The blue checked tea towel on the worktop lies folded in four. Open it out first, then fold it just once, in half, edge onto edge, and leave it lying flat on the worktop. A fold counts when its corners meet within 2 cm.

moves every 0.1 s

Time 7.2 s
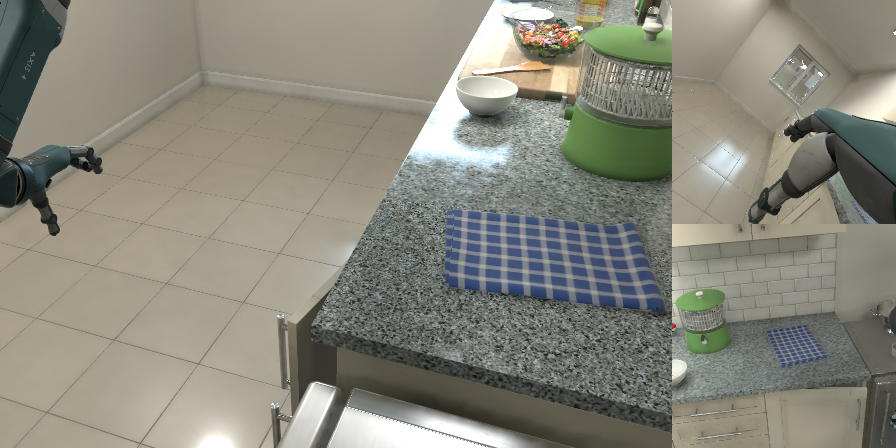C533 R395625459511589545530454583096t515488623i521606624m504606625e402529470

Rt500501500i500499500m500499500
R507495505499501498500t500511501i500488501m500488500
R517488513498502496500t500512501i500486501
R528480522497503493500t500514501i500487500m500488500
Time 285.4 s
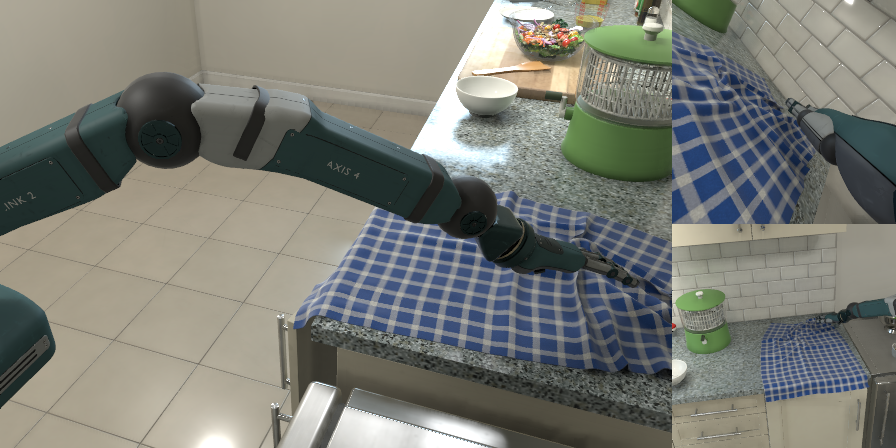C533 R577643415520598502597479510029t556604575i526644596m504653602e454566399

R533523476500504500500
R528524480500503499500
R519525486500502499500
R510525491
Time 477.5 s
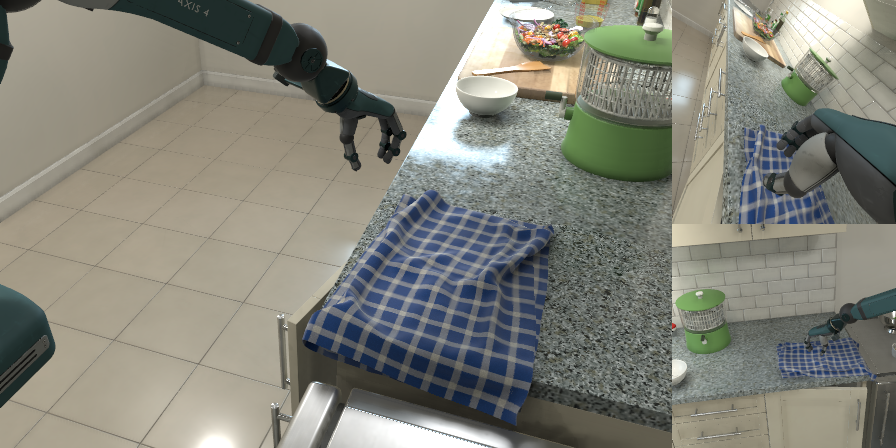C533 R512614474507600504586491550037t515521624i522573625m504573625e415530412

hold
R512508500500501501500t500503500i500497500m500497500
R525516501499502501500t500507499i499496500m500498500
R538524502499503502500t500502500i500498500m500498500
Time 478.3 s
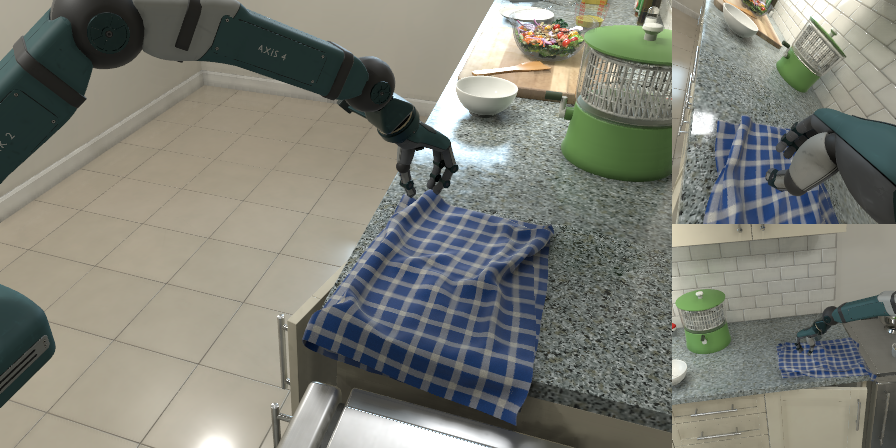C533 R536629474502600501590498544025t515528623i521568624m504569625e435547419

R543528498499503502500
R535530499499502501500
R525532499
R513529499500501499500
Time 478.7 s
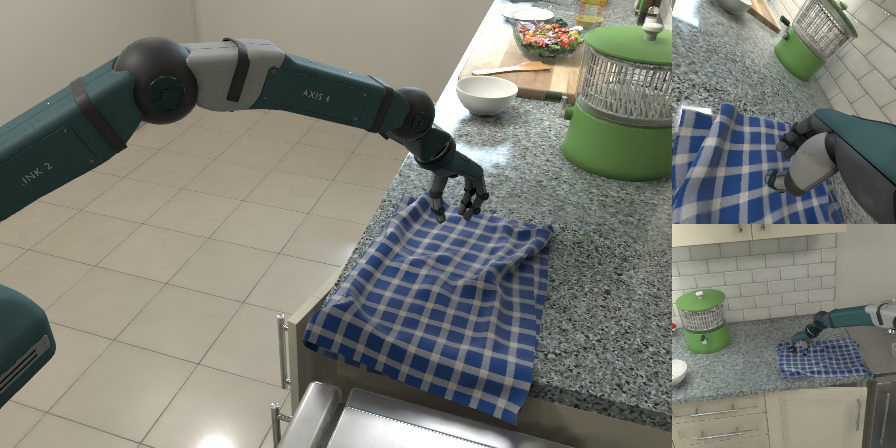C533 R549642474500600499591500542031t515524624i521570626m504570625e446564422

R506523500
R502513500
R500505500
R500500500500500500500
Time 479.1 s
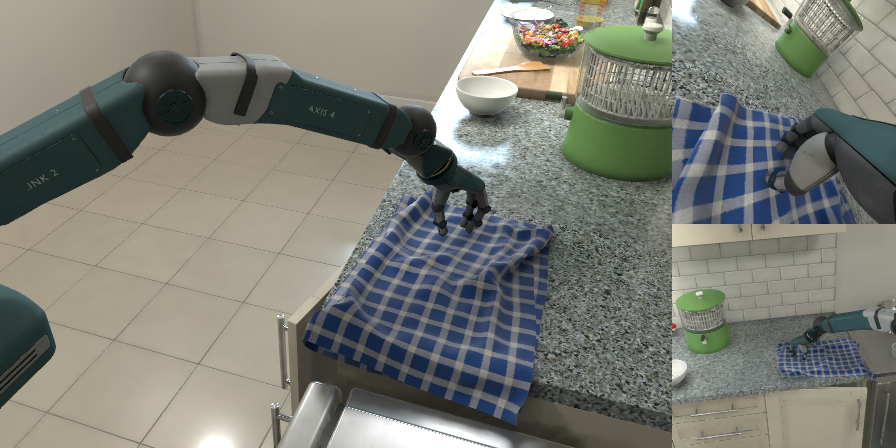C533 R550647474501600500591499542031t515524624i521570626m504570625e448568423

hold
hold
R499503500
R499505500
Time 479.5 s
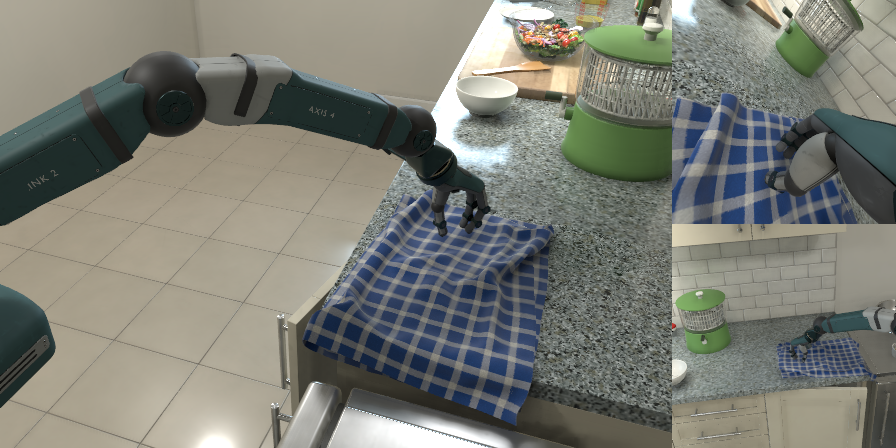C533 R550647474500600500591500542031t515524624i521570626m504570625e448568423

R499507500
R499507501
R499505500
hold
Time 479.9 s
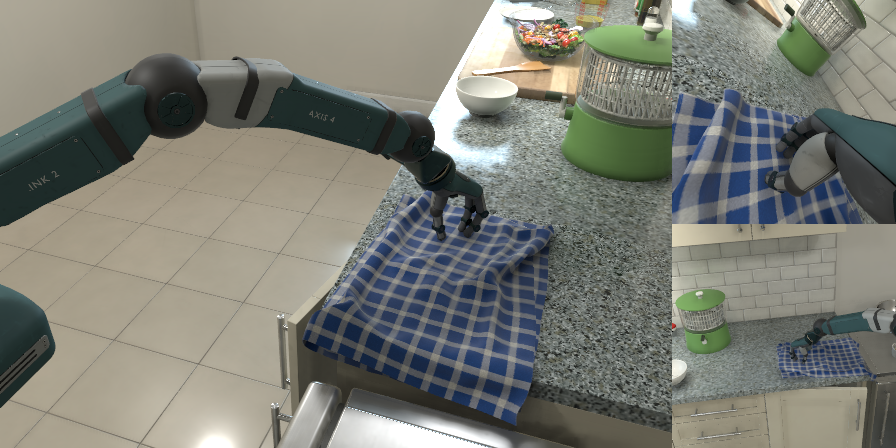C533 R549649474500600500591500542031t515524624i521570626m504570625e449569423

hold
hold
R500502500t501500501
hold
hold
Rt501499500
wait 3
R495502502500499500500
R490502504
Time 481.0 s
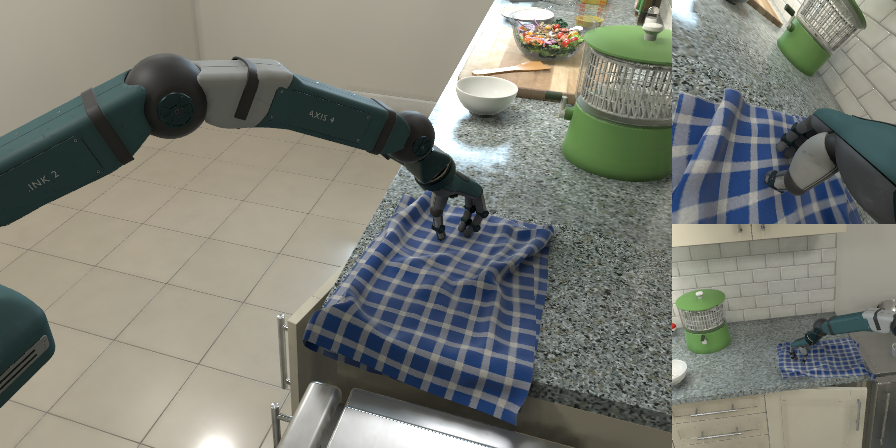C533 R549649474500600500591500542031t515524624i521570626m504570625e448569423

R486502505500498500500
R485502505
R485502506500498500500
R486501506t501498501
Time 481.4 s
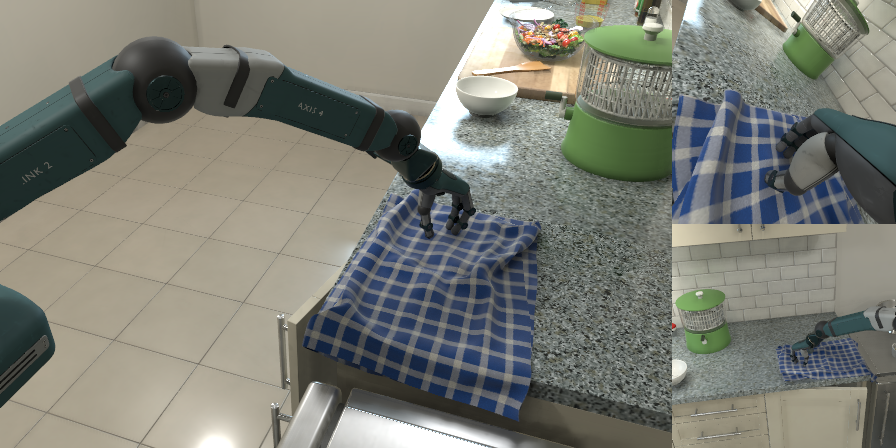C533 R543649476501600500590499544030t515524624i521570626m504570625e446564424

R486502506500498500500
R485502505
R485502505500498501500t501498500
R485502505
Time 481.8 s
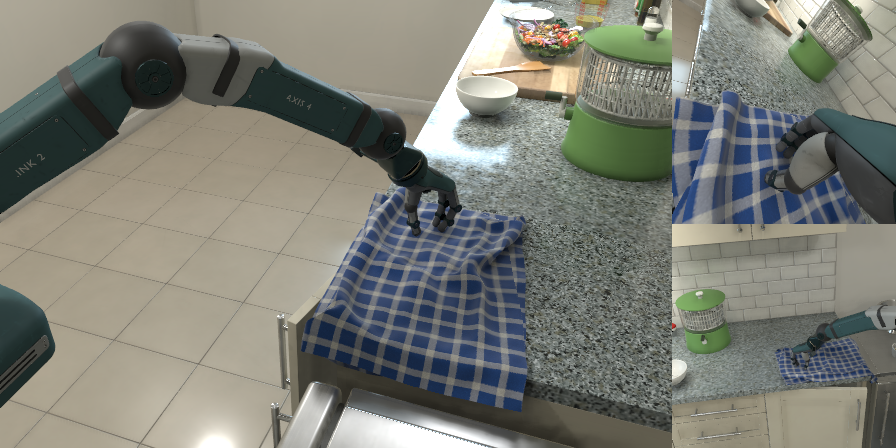C533 R538649478501600500589499546030t515525625i521570626m504570625e443560424

R486503506500498500500t501497500
R487502506
R491502504
hold
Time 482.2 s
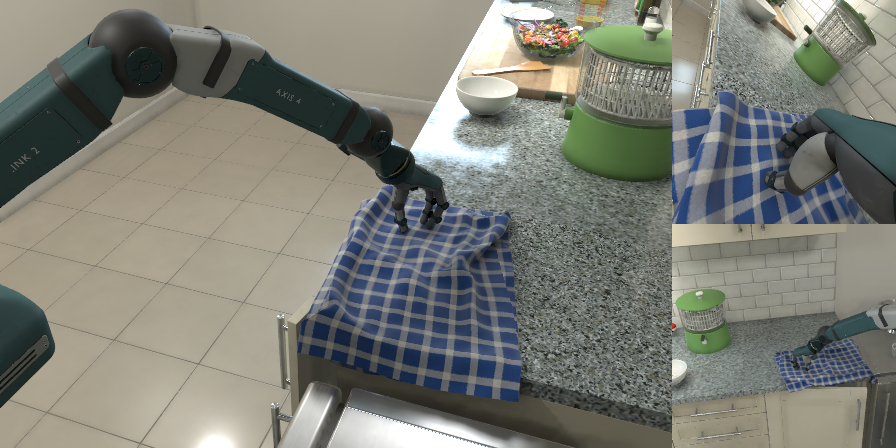C533 R533649480501600500588499548031t515523624i521570626m504570625e441557425

hold
hold
Rt502498500
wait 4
R494502502500499500500t501499501
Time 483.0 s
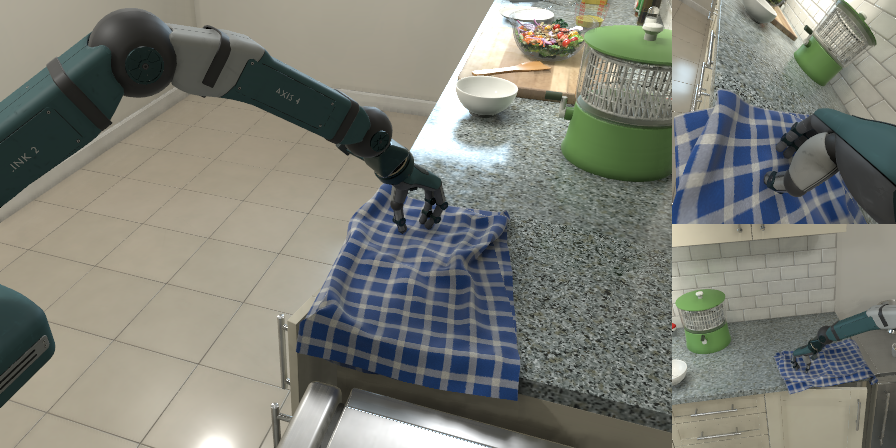C533 R533649480501600500588499548032t515523624i521570626m504570625e441557425

R489502504
R486502505500498500500t501499501m499500500
R486503505
R487503505500498501500
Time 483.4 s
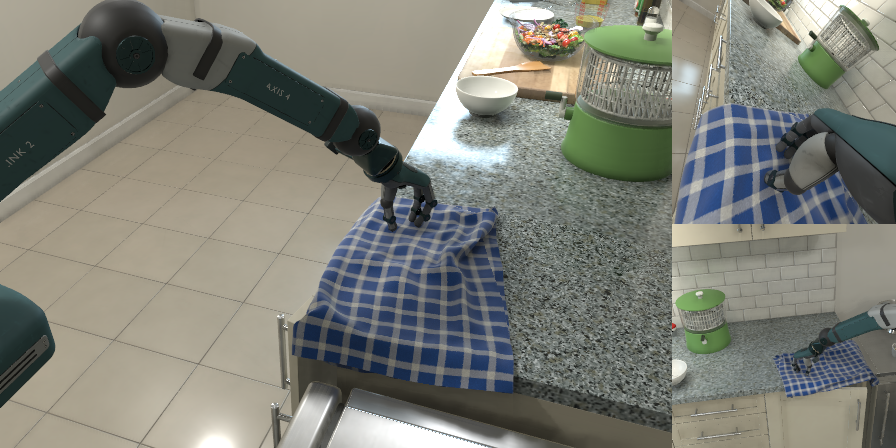C533 R528649482501600500587499550030t515524625i521570626m503570625e438554425

R488503504t501498500m501500500
R492503503500499500500m501500500
hold
hold
